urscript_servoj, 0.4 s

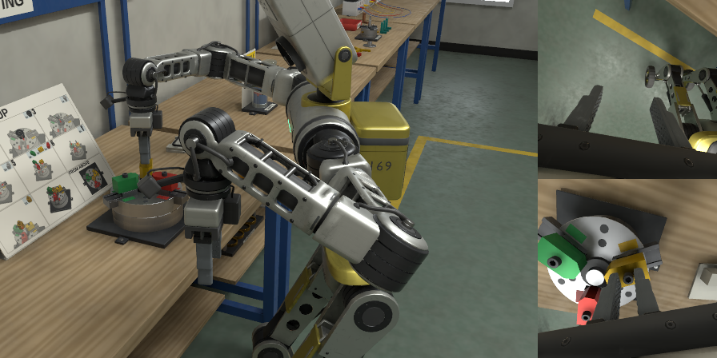R joints 98 41 -88 100 -83 96 -123, 447 -163 145, 0 1 -100, 5 -100 -1, 19. L joints 84 99 -54 122 108 -115 19, 260 420 222, 0 0 -100, -13 -99 0, 62. Torso joints 394. Base. Camera 210 1190 725, -4 -90 -43, -100 4 2
servoj([1.7117, 0.7123, -1.5395, 1.7491, -1.4419, 1.6679, -2.1424]) # right
rq_move(212) # right
servoj([1.4661, 1.7308, -0.9373, 2.1215, 1.8820, -2.0054, 0.3304]) # left
rq_move(112) # left
set_torso([0.394])
set_base([0.000, 0.000, 0.0000])

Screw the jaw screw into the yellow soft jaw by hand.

servoj([1.6865, 0.7114, -1.5072, 1.7469, -1.4551, 1.6873, -2.6883]) # right
rq_move(255) # right
set_base([0.000, 0.000, 0.0001])
